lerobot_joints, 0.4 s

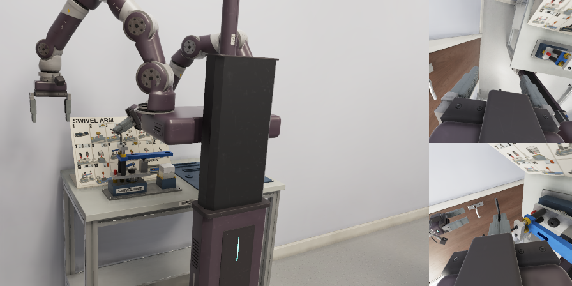R joints -33 31 57 66 98 52 -60, 362 220 238, -12 86 -50, 7 -50 -86, 4. L joints 54 18 15 111 -1 35 -53, 268 475 312, 0 1 -100, 0 -100 -1, 94. Torso joints 856. Base. Camera -1060 650 551, 83 -52 -23, -51 -86 7
{"right_j1.pos": -33.4, "right_j2.pos": 30.9, "right_j3.pos": 57.4, "right_j4.pos": 65.5, "right_j5.pos": 98.1, "right_j6.pos": 52.0, "right_j7.pos": -59.6, "right_grip.pos": 4, "left_j1.pos": 53.7, "left_j2.pos": 18.1, "left_j3.pos": 15.3, "left_j4.pos": 111.3, "left_j5.pos": -0.5, "left_j6.pos": 35.1, "left_j7.pos": -53.3, "left_grip.pos": 100, "t1.pos": 855.5, "forward.pos": 0.0, "left.pos": 0.0, "turn_left.pos": 0.0}

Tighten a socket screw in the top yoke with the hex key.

{"right_j1.pos": -33.3, "right_j2.pos": 32.0, "right_j3.pos": 57.2, "right_j4.pos": 64.8, "right_j5.pos": 97.8, "right_j6.pos": 52.8, "right_j7.pos": -59.6, "right_grip.pos": 0, "left_j1.pos": 53.7, "left_j2.pos": 18.1, "left_j3.pos": 15.3, "left_j4.pos": 111.3, "left_j5.pos": -0.5, "left_j6.pos": 35.1, "left_j7.pos": -53.3, "left_grip.pos": 100, "t1.pos": 855.5, "forward.pos": 0.1, "left.pos": 0.1, "turn_left.pos": 0.0}
